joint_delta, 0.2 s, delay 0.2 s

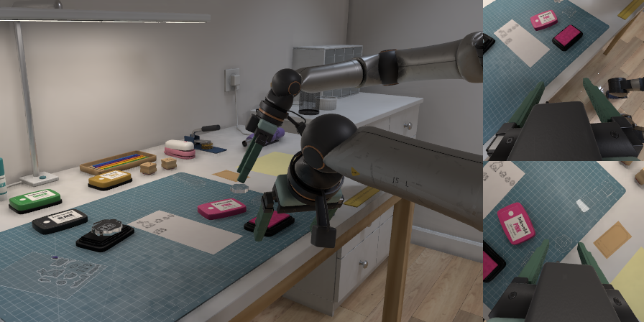R joints 63 70 -69 92 69 -62 30, 527 -432 800, 43 -3 -90, -11 -99 -1, 58. L joints 70 20 -74 79 91 -60 -35, 506 -54 826, 5 -64 -77, -100 -8 0, 80. Torso joints 254. Camera 660 584 1129, -12 -95 -28, -99 13 0

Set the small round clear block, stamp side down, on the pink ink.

R468480490472476541513500
